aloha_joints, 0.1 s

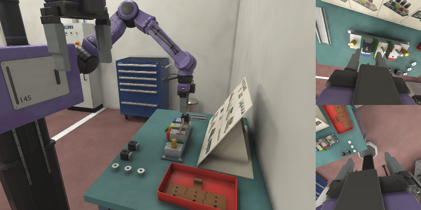R joints 145 23 60 83 99 117 -171, 479 -105 424, 0 0 -100, 0 -100 0, 94. L joints 148 33 -4 99 -20 -57 28, 492 412 145, 0 0 -100, 18 -98 0, 47. Torso joints 799. Base. Camera 773 -366 468, -44 82 -35, 88 47 -2
[2.591, 0.581, -0.062, 1.726, -0.346, -0.996, 0.493, 0.50, 2.524, 0.409, 1.053, 1.443, 1.727, 2.042, -2.988, 1.00, 0.799, 0.000, 0.000, 0.000]

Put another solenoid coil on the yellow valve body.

[2.689, 0.515, -0.071, 1.888, -0.352, -0.945, 0.566, 0.50, 2.525, 0.412, 1.053, 1.445, 1.727, 2.042, -2.988, 1.00, 0.799, 0.000, 0.000, 0.000]
